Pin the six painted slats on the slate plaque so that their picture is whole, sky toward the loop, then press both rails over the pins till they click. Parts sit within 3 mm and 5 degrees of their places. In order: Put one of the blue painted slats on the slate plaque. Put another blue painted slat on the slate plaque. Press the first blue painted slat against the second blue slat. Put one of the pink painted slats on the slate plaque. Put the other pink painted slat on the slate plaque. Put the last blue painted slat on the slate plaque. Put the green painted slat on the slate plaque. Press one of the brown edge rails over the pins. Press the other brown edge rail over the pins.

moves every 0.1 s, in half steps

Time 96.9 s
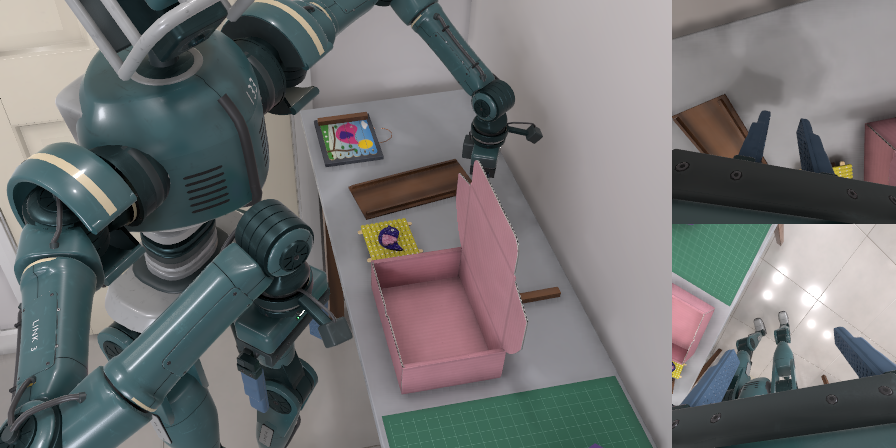C544 R482692385501600500446500416110e426670346 L566764543500600501473501404032e518668583

L518500488500490500500
L525502482500486500500
L531502477500484500500
L533502469500482500500
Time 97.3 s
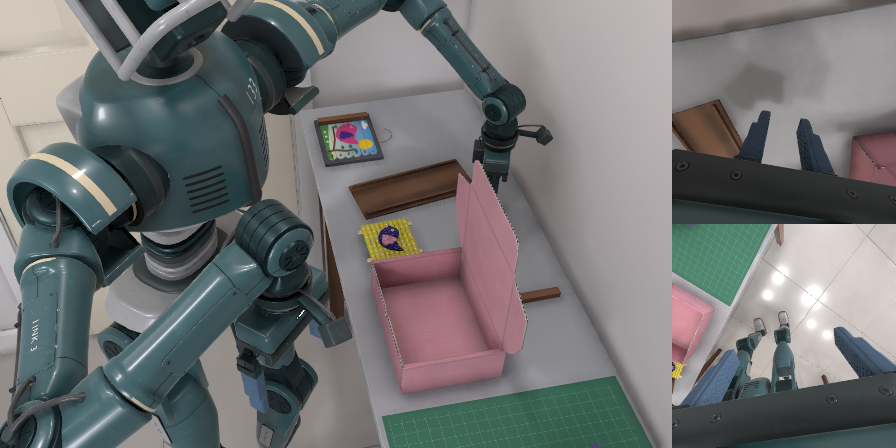C544 R482692385501600500446500416110e426670346 L571765539500600501482501402032e523670580

L535502460500480500500
L532504448500478500500
L526506439500476500500
L521510427500476500500
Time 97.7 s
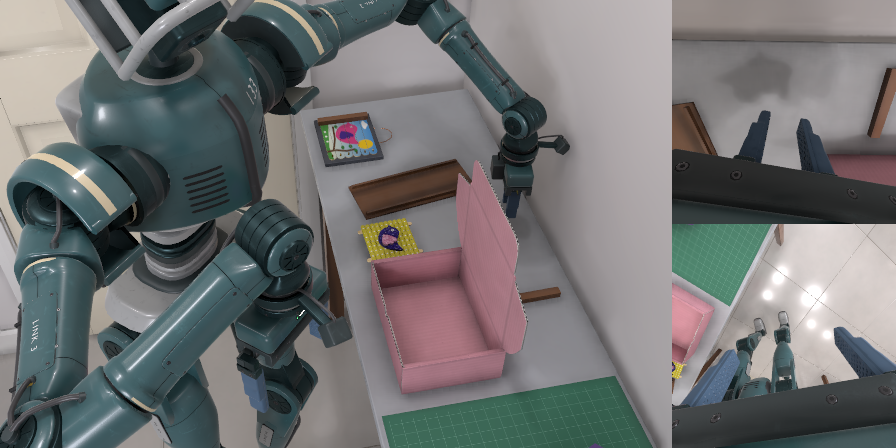C544 R482692385501600500446500416110e426670346 L579765528500600501499501400032e531673572

L521512421500476500500
L522516417500480500500
L521520419500484500500e539514438
L517522422499488498500
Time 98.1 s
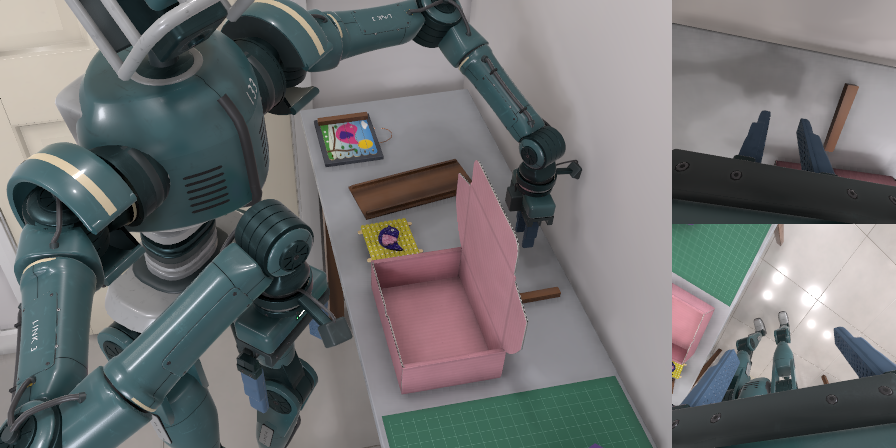C544 R482692385501600500446500416110e426670346 L583769511499600501514501401032e540677560

L513520429499492498500
L505522441500494500500
L504522447500496500500
L501518457500498500500
